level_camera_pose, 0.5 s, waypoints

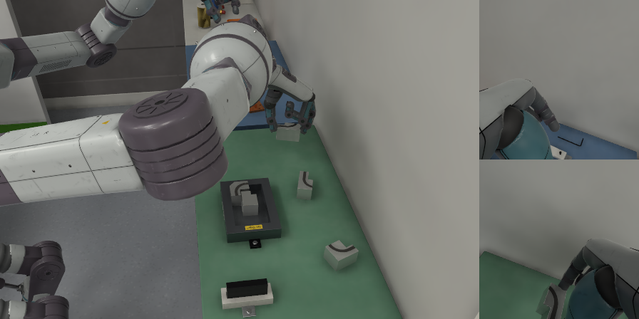R 119 606 880, -2 100 -2, 99 2 -11, 32, tips 21 22 153, 22 94 154, 9 56 79. L -41 449 1224, 38 87 -31, -67 3 -74, 34, tips 21 -21 153, 21 -95 154, 8 -55 93. Camera 718, 0 63 78, 100 0 0
R530652470498600498599502489032t500500500i500500500m500500500 L490612556538587469433503426034t500500500i500500500m500500500

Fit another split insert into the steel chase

R523650453494600500578505562017t502522496i503479496 L490612556538587470433503426034i500499500
